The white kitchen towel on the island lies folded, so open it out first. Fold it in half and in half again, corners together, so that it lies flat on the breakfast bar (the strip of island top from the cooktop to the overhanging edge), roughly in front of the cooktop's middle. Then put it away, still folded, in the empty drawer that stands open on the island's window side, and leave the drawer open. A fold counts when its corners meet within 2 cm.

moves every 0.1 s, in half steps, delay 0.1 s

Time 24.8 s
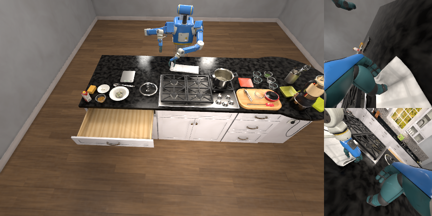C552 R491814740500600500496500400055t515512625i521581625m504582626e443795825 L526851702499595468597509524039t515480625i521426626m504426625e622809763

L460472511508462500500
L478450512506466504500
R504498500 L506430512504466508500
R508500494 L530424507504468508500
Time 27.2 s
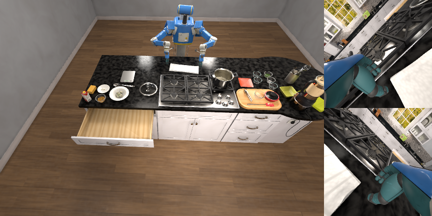C552 R513831694500600501495501400046t515517625i521577625m504578625e470808785 L621831679500600501505499600047t515484625i521422626m504422625e670798771

hold
hold
R498496504
hold
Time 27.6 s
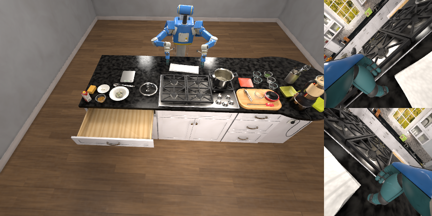C552 R513831694500600500495500400047t515516625i521578625m504578625e470809785 L623831679500600500505500600047t515484625i521422626m504422625e670798771

hold
L498498500
hold
hold
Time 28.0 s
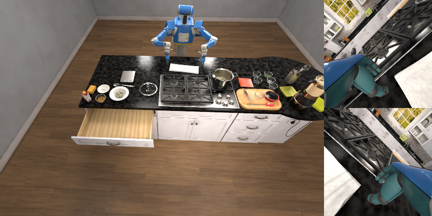C552 R514831694500600500495500400047t515516625i521578625m504578625e470809785 L622831678500600500505500600047t515484625i521422626m504422625e670798771

hold
R520522500500506500500 L482522500500504500500
R540546497500510500500 L466546499500510500500
R554564495500514500500 L454564497500514500500
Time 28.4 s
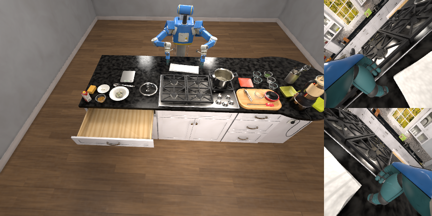C552 R517835693500600500492500400047t515516625i521578625m504578625e472811784 L619835678500600500508500600047t515484625i521422626m504422625e668800770

R552562493500514500500 L458564495500514500500
R544560497500512500500 L464560497500512500500
R532554499500508500500 L474554499498508500500
R518552502 L486550502498504500500
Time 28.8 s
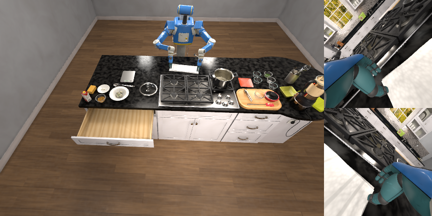C552 R525848692500600500484500401047t515516625i521578625m504578625e478816781 L612848677500600500516500599047t515484625i521422626m504422625e664806769

R506544502e512528502 L494544504
R500528502 L500528504
Rt500504500i500496500m500495500 L500510502t500495500i500504500m500505500
R500498506 L500498506i500503500m500502500
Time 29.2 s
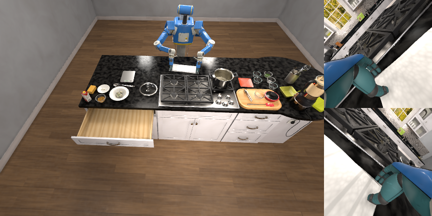C552 R526854692500600500484500401045t515517625i521577625m504577625e479819782 L611854677500600500516500599045t515484625i521423626m504423625e664809770

R500498510t500505499i500496500m500495500 L500498510t500495500i500505500m500504500
R500498512t500505499i500496500m500496500 L502498512t500495500i500506500m500505500
R502498512t500510500i500490500m500490500 L502498512t500490500m500511500
R502498512t500502500i500499500m500499500 L502498512t500496500i500506500m500505500
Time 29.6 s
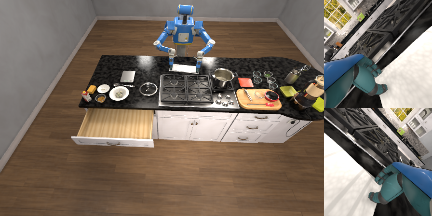C552 R527854694500600500484500401031t515524624i521570625m504570625e478820783 L612854678500600500516500599031t515476625i521430626m504430626e665810770

R502498512t500507499i500496499m500498499 L502498512t500491500i500511500m500506500
R500498512t501512497i500493498m500496499 L502498512t500495500i500506500m500506500
R502498512t501512497i500491498 L502498512t500496500i500507500
R502496512 L502498512t500495500i500506500m500506500
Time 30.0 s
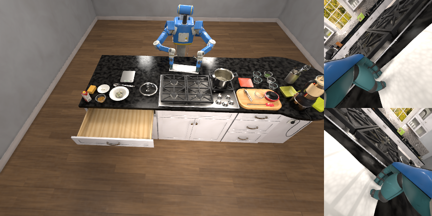C552 R527854696500600500484500401013t516535622i521562624m504565624e477820783 L612854680500600500516500599015t515469625i521438626m504438626e667810771

R502496512t500505499m500497499 L502498512t500495500i500507500m500506500
Ri500497500 Lt500495500i500507500m500506500
R500494506m500498500 L502494506t500495500i500508499m500506499
R502476512496500502500t500503500i500496500m500498500 L502476512496500500500t500494499i500509498m500507499
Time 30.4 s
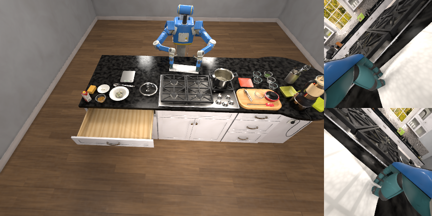C552 R527854697500600500484500401008t516538621i521560624m504562624e476820784 L612854682500600500516500599005t515464625i522444627m504444626e668810772

R502454522492500502500m500498500 L504456522492500502500t500493499i500509497m500507499e526478509
R505440528490500502500t500504499i500496499m500498500 L505440530490500502500t500498499i499504499m500506499e532474513
R505440530490502502500t500504499i500495499m500497500 L505440530490502502500t500495499i499504499m501502499
R504460520t500505499 L502458520t500489497i499507498m501504498
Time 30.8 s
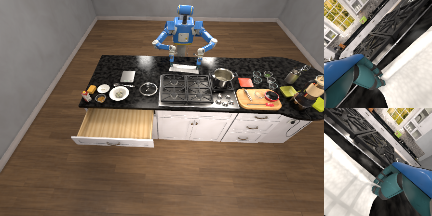C552 R528846700499600495484495401005t516539622i521560624m504560624e474818785 L613846685499600495516505599003t515466626i522447626m503448626e673807774

R500482508498500500500 L502484508498500500500t501484495i499510496m501505497
Ri499494498m500498499 Lt501481494i498512495m500506497
R500500500t500505498m500497499 L498498500
hold
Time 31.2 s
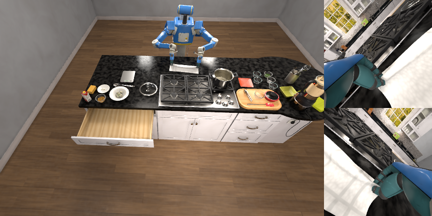C552 R528843702499600493483493402003t516540622i521559625m504558624e473817785 L613843687499600493516507598001t515464625i521448626m504448626e675806775

Lm501506497
hold
R500496504 L500494504
Ri500494498
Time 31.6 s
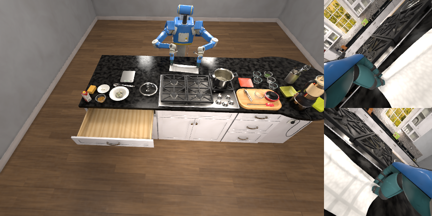C552 R528843702499600493484493402003t516540622i520559625m504558624e473817785 L613843687499600493516507598001t515463625i520447626m504448626e675805775

hold
hold
R503478536 L509478536502500500500
R507460568504500500500 L516460570504500500500
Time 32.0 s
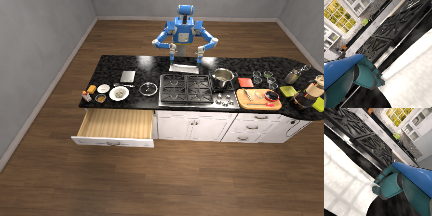C552 R528842704499600494484494402003t516540622i521559624m504558624e472816786 L613842689499600494516506598001t515463625i520447626m504448626e676805776

R512454592e478492516 L520454594504500500500
R514464596506500500500e480498516 L518466600504500500500
R514488596e480508520 L518490598
R514510592502500500500e479514524 L516510596
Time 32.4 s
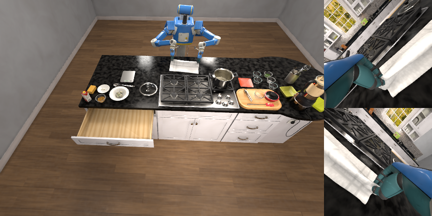C552 R531836721499600496484496401003t516540622i521559624m504558624e467815790 L617835707499600495516505599001t515463625i520447626m504448626e687801784

R514528592498500500500e479524530 L516530594500500500500
R512538590e477512531 L516538590
R512544582e475498527 L514544582
R510546570 L512546572
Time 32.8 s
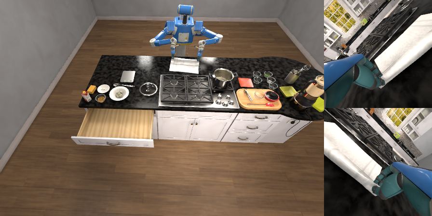C552 R533842736499600494484494402003t516540622i521559624m504558624e464818794 L619841722499600495516506598001t515463625i520447626m504448626e694802792

R509548562 L509550562
R509548556t500505499 L509548554
R507530540506500500500t500502500i500496499m500500501 L507530540506500498500t501488496i500507497m500502498
R503510524512500498500t499493502i500504500m500506501 L505510526512500498500t501495498i501501499m500498499
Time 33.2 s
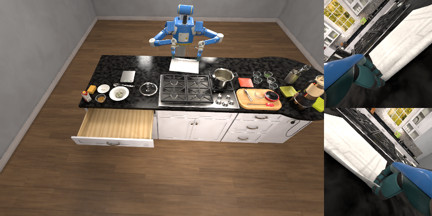C552 R535852749499600496484495401004t516540622i521559625m504558624e461821799 L622852734499600496516504599001t515463625i520447626m504448626e700804801

R502498516516500498500t499486502i500510501m500511501 L502498518516500498500t500511499i501485499m500483500
R502496518518500498500t499485502i500510501 L502496520518500498500t500514499i500483499m500485499
R505494534526500495500t500490501e500478490 L505494534526500495500t500514499i500483498m500486499
R507490548532500493500t500496500e496468490 L507490546532500495500t500506500i500493500m500495500
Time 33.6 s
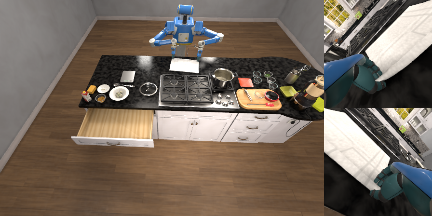C552 R536852753501600508484508402029t515525625i521569626m504569625e461820798 L622852739501600508516492598029t515475624i521431625m504432625e700802800

R505470540526500495500e496444484 L505470540526500495500t500501500i500499500m500499500
R502448520516500498500e496442482 L502448518514500498500i500502501
R496430488502500500500e498434482 L500430486502500500500
R487430462494500500500t500498500i500502500m500502500e496432490 L497428460494500500500t500501500i500499500m500498500
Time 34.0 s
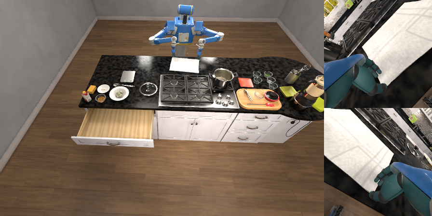C552 R537844758503598520484520403030t515524624i521569626m504569625e460809795 L623844743503598520516480597031t515476624i521430625m504430625e699798799

R477442432490500502500e494444496 L496442430490500500500
R466460411490500502500t500497500i500503500m500504500 L500460408488500502500t500503500i500497500m500497500
R460478397488500502500 L502478390490500502500
R458486389488500500500t500497500i500503500m500503500 L503486382490500502500t500503500i500497500m500497500
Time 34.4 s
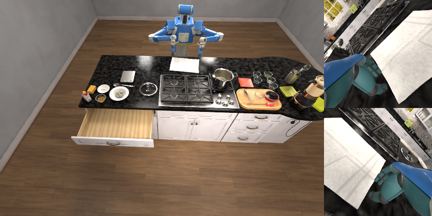C552 R531835741502599513484514402036t515522624i521572626m504573625e459801794 L623835726502599513516487598036t515479624i521428625m504428625e694797792

R456488389488500500500 L503488380488500500500
R456488387488500502500t500496500i500503500m500503500 L503488380488500500500t500503500i500497500m500497500
R456486389488500502500 L503488380488500502500
R458488389488500502500t500496500i500503500m500503500 L503488380488500502500t500504500i500497500m500497500e443498449
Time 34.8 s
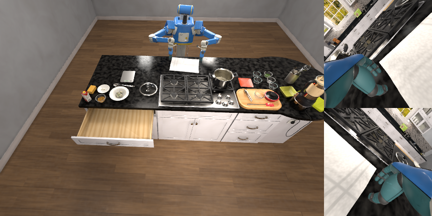C552 R522833719501600507484507402042t515518624i521576626m504576625e462800792 L624833702501600508516492598042t515481624i521425625m504424625e685799782

R458488387488500502500 L505488380486500502500
R462490395488500502500 L504488388488500500500
R472490431 L502492426492500500500
R489496472 L501494470
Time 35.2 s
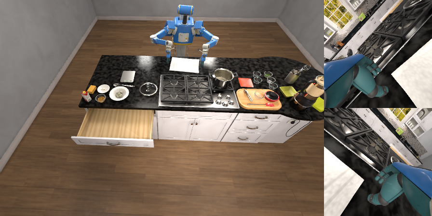C552 R515832699500600501483501401047t515516624i521577626m504578625e466800787 L624832681500600502517498599047t515484624i521422625m504422625e673798773

hold
L502494506496500500500
hold
hold
